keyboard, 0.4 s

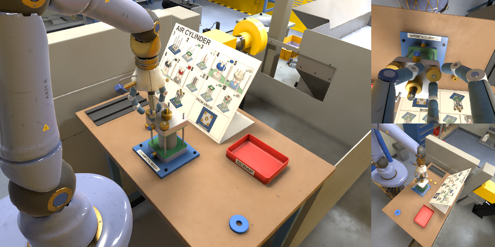R -90 482 639, 0 100 0, -28 0 96, 36, tips 0 -26 147, 22 13 146, -22 13 147. Base. Camera 646, 2 64 77, 100 -3 0

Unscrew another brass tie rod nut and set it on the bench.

> a1 r1 e18 x1
